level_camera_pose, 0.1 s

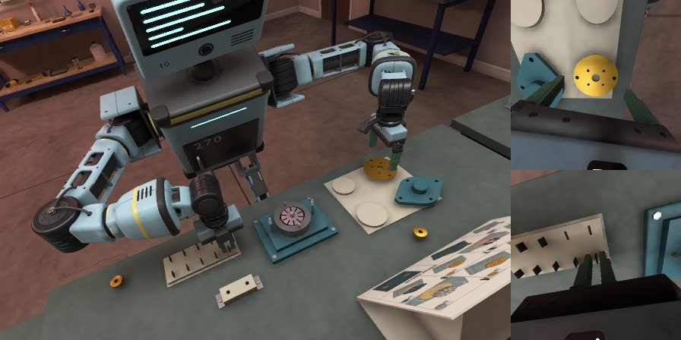R -183 643 419, 0 100 0, 92 0 38, 15. L 297 598 661, 0 100 0, -17 0 99, 110. Base. Camera 676, -11 67 74, 99 16 0
R454661355500600500592500538015 L574649415500600500483500599110 B500500500

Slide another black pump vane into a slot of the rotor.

R454661355500600500592500538009
